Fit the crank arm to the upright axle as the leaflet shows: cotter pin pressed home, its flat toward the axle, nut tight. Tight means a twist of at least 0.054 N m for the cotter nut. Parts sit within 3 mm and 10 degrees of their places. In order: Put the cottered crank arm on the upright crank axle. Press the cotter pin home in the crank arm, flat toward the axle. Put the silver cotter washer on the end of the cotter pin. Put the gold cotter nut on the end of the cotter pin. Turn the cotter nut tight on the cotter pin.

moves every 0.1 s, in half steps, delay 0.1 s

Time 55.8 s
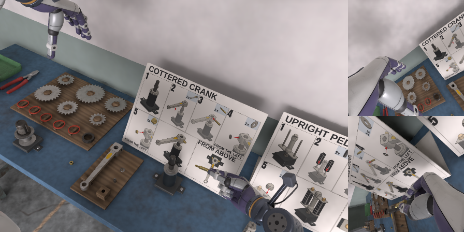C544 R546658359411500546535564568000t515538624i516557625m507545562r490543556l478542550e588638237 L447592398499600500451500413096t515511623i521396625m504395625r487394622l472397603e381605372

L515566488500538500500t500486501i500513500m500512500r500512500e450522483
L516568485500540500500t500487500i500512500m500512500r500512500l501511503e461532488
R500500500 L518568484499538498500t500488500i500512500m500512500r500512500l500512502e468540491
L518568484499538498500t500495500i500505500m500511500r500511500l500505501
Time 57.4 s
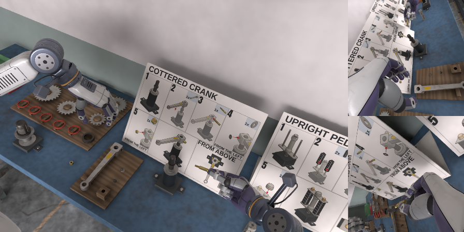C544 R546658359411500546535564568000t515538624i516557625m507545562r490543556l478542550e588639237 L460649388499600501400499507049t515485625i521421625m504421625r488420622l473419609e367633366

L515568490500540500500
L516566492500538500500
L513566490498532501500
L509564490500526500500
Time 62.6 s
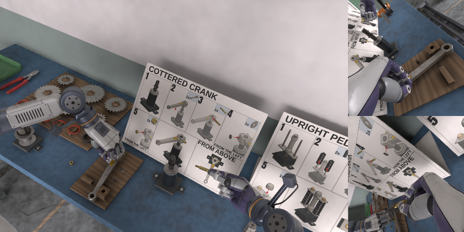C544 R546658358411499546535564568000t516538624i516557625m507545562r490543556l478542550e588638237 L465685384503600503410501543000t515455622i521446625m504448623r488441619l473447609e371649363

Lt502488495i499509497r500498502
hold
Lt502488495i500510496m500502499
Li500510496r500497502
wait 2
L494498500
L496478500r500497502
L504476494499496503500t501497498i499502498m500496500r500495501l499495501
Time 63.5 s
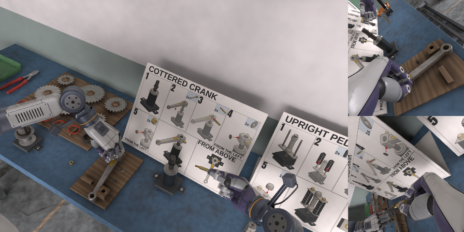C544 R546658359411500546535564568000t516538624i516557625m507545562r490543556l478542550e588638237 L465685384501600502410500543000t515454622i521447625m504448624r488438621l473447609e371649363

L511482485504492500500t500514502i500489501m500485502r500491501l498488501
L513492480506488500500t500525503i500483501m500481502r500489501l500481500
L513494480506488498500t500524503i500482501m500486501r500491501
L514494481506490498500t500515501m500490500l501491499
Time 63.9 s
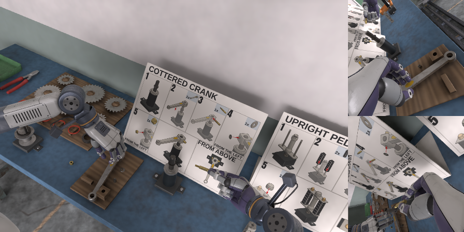C544 R546658359411500546535564568000t516538624i516557625m507545562r490543556l478542550e588638237 L467681381501600505407499537023t515471624i521434626m504432625r488428622l471431610e371648363

L512494482506490498500r500498500l501494499
L508496488
hold
L502500499l500499500
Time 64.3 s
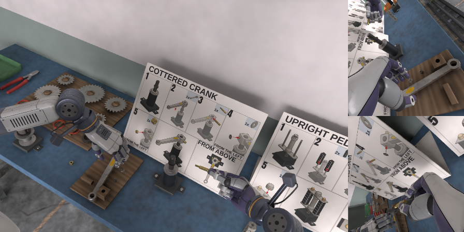C544 R546658359411500546535564568000t516538624i516557625m507545562r490543556l478542550e588638237 L469680379502600508405499532040t515481625i521426626m504425625r488425622l473424609e370648363

hold
L500504500t500497500i500501500r500503500l500502500
L500518500t500493499i500503500m500501500
L498534501499500498500t500498500i500502500m500503500
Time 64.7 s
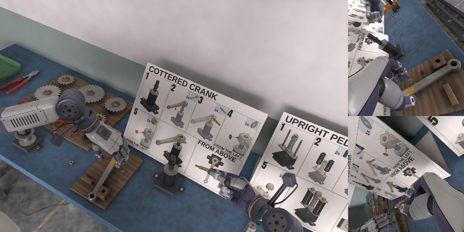C544 R546658359411500546535564568000t516538624i516557625m507545562r490543556l478542550e588638237 L469681379502600508405499532038t515479625i521427626m504425625r488426622l473424609e370648363

L497540499
Rt500510497 L497534499
L498520501
hold
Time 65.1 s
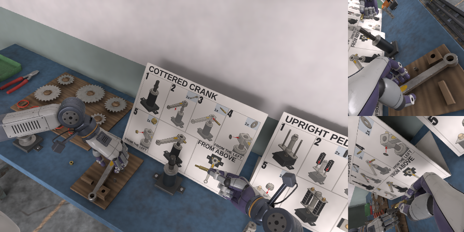C544 R546658359411500546535564568000t515537624i516557625m507545562r490543556l478542550e588638237 L469688378502600507405500532035t515478625i521428626m504428625r488428622l473425609e369650361

hold
Lt500495500i500506500m500505500r500505500l500506500
hold
Lt500495500i500506500m500505500r500505500l500506500
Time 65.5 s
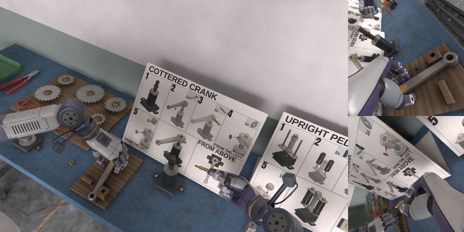C544 R546658359411500546535564568000t515537624i516557625m507545562r490543556l478542550e588638237 L469688379503600507405500532030t515476625i521431626m504431625r488431622l472428609e369651361

Lt500495500i500506500m500505500r500505500l500505500
Lt500495500i500506500m500505500r500505500l500505500
Lt500495500m500505500r500505500l500504500
Lt500495500i500500499m500505500r500506500l500504500
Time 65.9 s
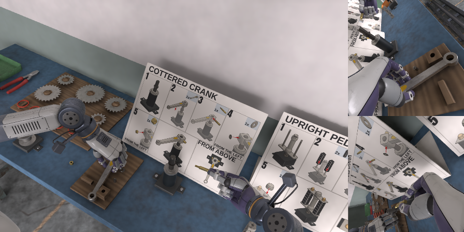C544 R546658359411500546535564568000t515537624i516557625m507545562r490543556l478542550e588638237 L469688379503600507405500532018t515470625i521438626m504437625r488437622l472435609e369651361

Lt500496499i500504499m500501500r500507500l500507500
Lt501489497i500508498m500502499r500502499
L500502500t502481493i500511497m500504497r500504498
Rt502510497 Lt502478492i499511496r501505498
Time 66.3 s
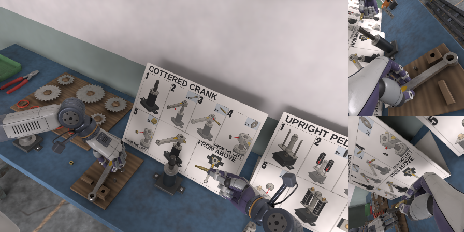C544 R546658359411500546535564568000t515537624i516557625m507545562r490543556l478542550e588638237 L469688379503600507405500532015t515469625i521440626m504438626r487439622l472442609e369651361

Lt502478492i499512496m500505498r501504499l500501500
hold
hold
L499480498
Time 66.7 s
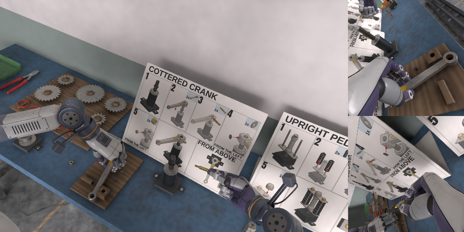C544 R546658359411500546535564568000t515537624i516557625m507545562r490543556l478542550e588638237 L469688379503600507405500532014t515468624i521440626m504439625r488439622l472443609e369651361

L501460497
L504446499502500499500
L507440495e508476516
L525424492e527474526
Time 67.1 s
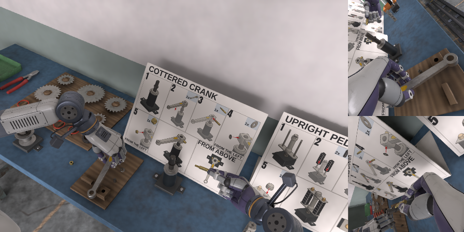C544 R546658359411500546535564568000t515537624i516557625m507545562r490543556l478542550e588638237 L469681378503600508405500532014t516468624i521439626m504439625r488439622l472443609e369649362

L544412487e549474532
L558404479
L559408475t500479493i500513496
L564416471
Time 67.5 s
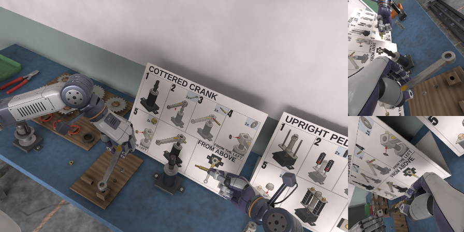C544 R546658359411500546535564568000t515537624i516557625m507545562r490543556l478542550e588638237 L478663375503600508405500532014t516468624i521439626m504439625r488440622l472443609e378643368

L569428468498502501500
L579446465496508501500
L583462461493514503500
L589472454493518503500
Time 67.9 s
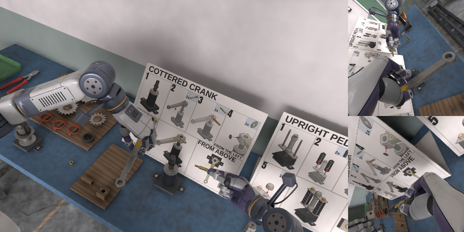C544 R546658359411500546535564568000t515537624i516557625m507545562r490543556l478542550e588638237 L494649368502600506407500536014t516468625i522439626m504439625r488440622l472443609e396638374

L589480454494516502500
L568494465496512501500
L539506478496506501500
L516514492
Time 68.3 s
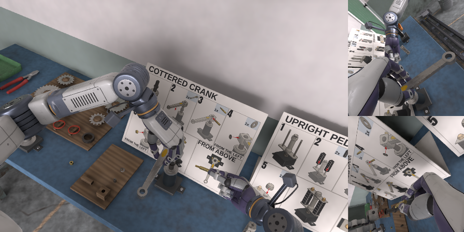C544 R546658359411499546535564568000t515537624i516557625m507545562r490543556l478542550e588638237 L510647359500600501411499546014t516468625i522439626m504439625r488440622l472443609e416635375

L504516499
L498516501t499480492r500504498
L497514499e489504500
L497508499e492500501
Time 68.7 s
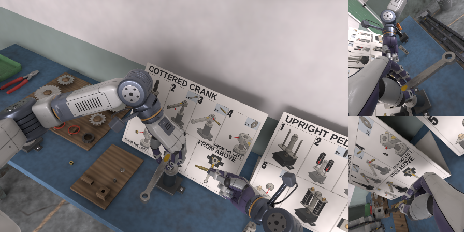C544 R546658359411500546535564568000t515537624i516557625m507545562r490543556l478542550e588638237 L511651359500600501411499546014t516468624i522439626m504439625r488440622l472443609e418637374

hold
hold
hold
L503496501492510497500
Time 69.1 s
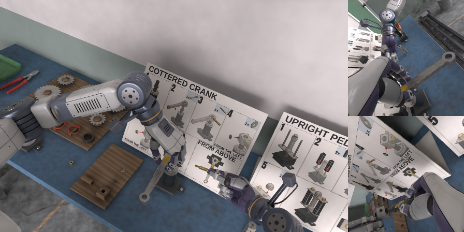C544 R546658359411500546535564568000t515537624i516557625m507545562r490543556l478542550e588638237 L511651359500600501411500546014t516468624i522439626m504439625r488440622l472443609e417637374

L503498503485516495500
L501502502488512496500
Rt503510497 L500504500
hold
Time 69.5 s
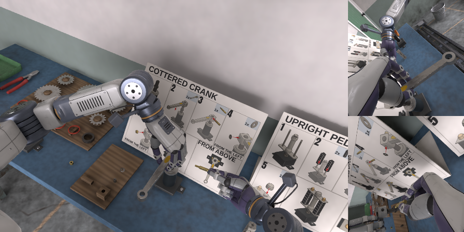C544 R546658359411500546535564568000t515537624i516557625m507545562r490543556l478542550e588638237 L511652359502600493415505552014t516468624i522439626m504439625r488440622l472443609e418639373

L499500498
hold
Lt498480493i498513495r500503499l501500500
L500498500
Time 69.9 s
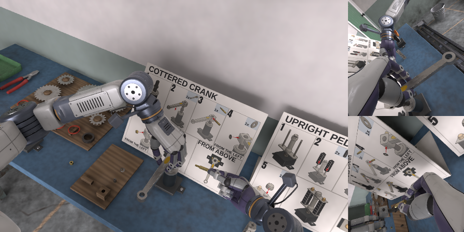C544 R546658359411500546535564568000t517537624i516557625m507545562r490543556l478542550e588638237 L511652359502600493415505552014t516468624i522439626m504439625r488440622l472443609e418639373

L500502500
L501504502499498498500
L500504500
L498502501
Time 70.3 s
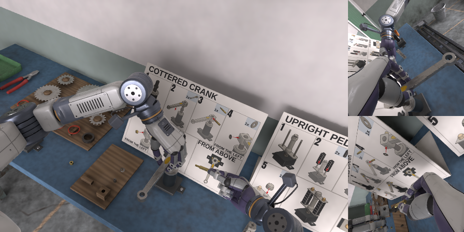C544 R546658359411500546535564568000t517537624i516557625m507545562r490543556l478542550e588638237 L511653359503600493415506552014t515468624i520440626m504439625r487440622l473443609e417640373

L497502499
hold
Rt500510497 L500502500
L501502502
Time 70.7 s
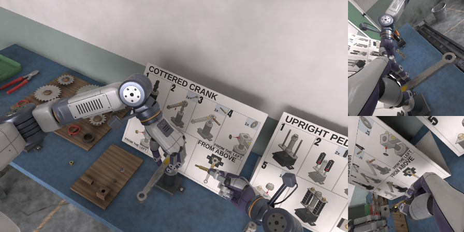C544 R546658359411500546535564568000t517537624i516557625m507545562r490543556l478542550e588638237 L511654359503600493415506552014t515468624i520440626m504439625r487440622l473443609e417641373

L501504502t500480493l499500500
L501506502
hold
hold
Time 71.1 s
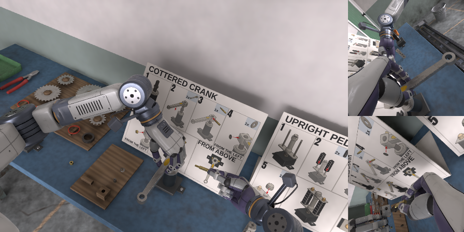C544 R546658359411500546535564568000t516537624i516557625m507545562r490543556l478542550e588638237 L511655359503600493415506552014t515468624i520440626m504439625r487440622l473444609e417641373

hold
L501506502
L503514501
L500518500
L500518500503500501500
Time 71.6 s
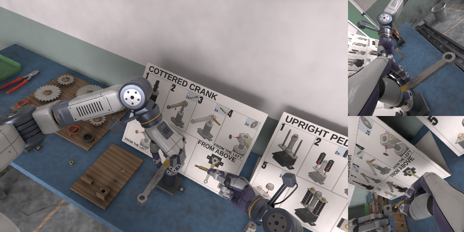C544 R546658359411500546535564568000t516537624i516557625m507545562r490543556l478542550e588638237 L511657359503600493415506552014t515468624i520439626m504439625r487440622l472444609e417642373

L502518499
L502516499
hold
L501502502
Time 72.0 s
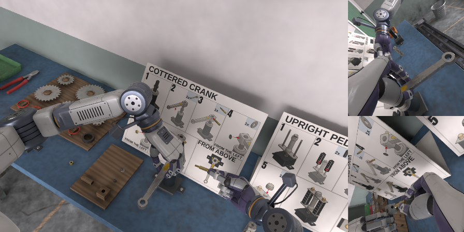C544 R546658359411500546535564568000t516537624i516557625m507545562r490543556l478542550e588638237 L511661359502600494415505552014t515468624i520439626m504439625r487440622l472444609e416644372

hold
hold
R484510508497504503500
R468520517495508509500
R459526522495508510500
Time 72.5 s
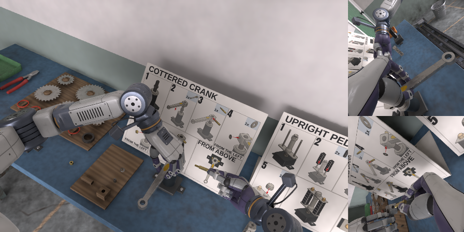C544 R545659359412499547535565567000t516537624i516557625m507545562r490543556l478542550e588638237 L511661359503600494415505552014t515468624i520439626m504439625r487440622l472444609e416644372

R462526524495508509500e501496530
R471516518496506506500
R481504512
R490500506
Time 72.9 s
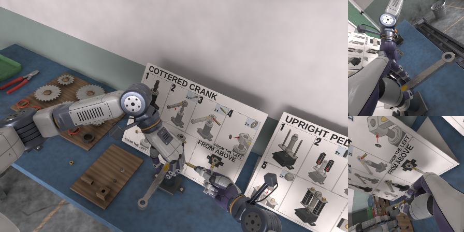C544 R537663364414495552535569563000t516537624i516557625m507545562r490543556l478542550e588638243 L511661359503600494415505552014t515468624i520439626m504439625r487440622l472444609e416644372

R495500504
hold
hold
R500500500
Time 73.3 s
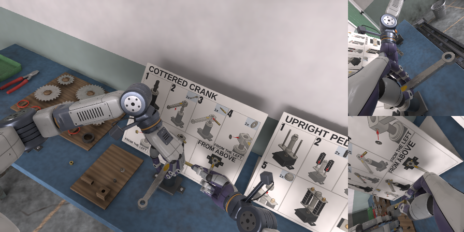C544 R535663365415495552535569563000t516537624i516557625m507545562r490543556l478542550e588638245 L511661359503600494415505552014t515468624i520439626m504439625r487440622l472444609e416644372

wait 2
R497500499
R496502500502500499500 Lt498480494m500504499r501504498l499499501
R497502499
hold
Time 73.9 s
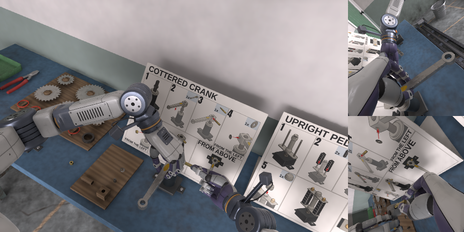C544 R535663365415495552535569564000t516537624i516557625m507545562r490543556l478542550e588638245 L511661359503600494415505552014t515468624i520439626m504439625r487440621l472444609e416644372

Lt498480493r500503499l498499500
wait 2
R499500503
R497498503497500499500
R493498505
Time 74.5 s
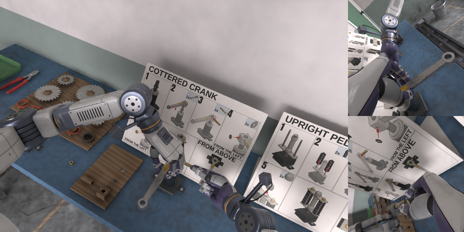C544 R535663365415495552535569564000t516537624i516557625m507545562r490543556l478542550e588638244 L511661359503600494415505552014t515468625i520439626m504439625r487440621l471444609e416644372

R491500504
R491502506
R490500506 Ll500500501
R488500507
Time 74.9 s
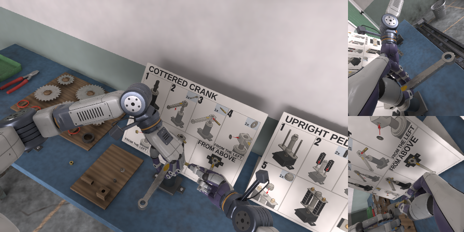C544 R533663366415496552535569563000t516537624i516557625m507545562r490543556l478542550e588637246 L511661359503600494415505552014t515468625i520439626m504439625r487440621l471444609e416644372

R486500508
R488500507
R490500506
hold
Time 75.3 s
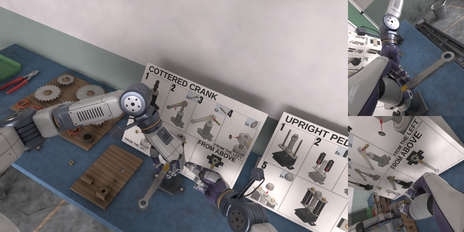C544 R530663367415496552535569563000t516537624i516557625m507545562r490543556l478542550e588636248 L511661359503600495415505552014t515468625i520439626m504439625r487440621l472445609e416644372

R494500502
R494500502
hold
Rt501507498i501492497
Rt500503499i500497499
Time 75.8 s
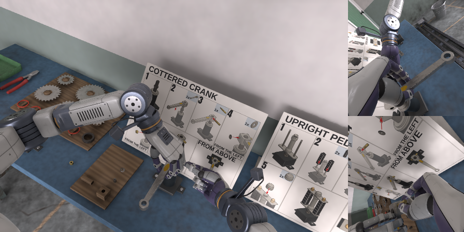C544 R530663367415496552535569563000t516537624i516557625m507545562r490543556l478542550e588636249 L512661359503600495414505552014t515468625i520439626m504439625r487440621l472445609e416644372

Rt500499500i500501500
Rt500497500i500503500
Rt500495500i500504500
hold
Rt500497500m500500502r500499502l500499501 Lt497480493r501502499l501500500
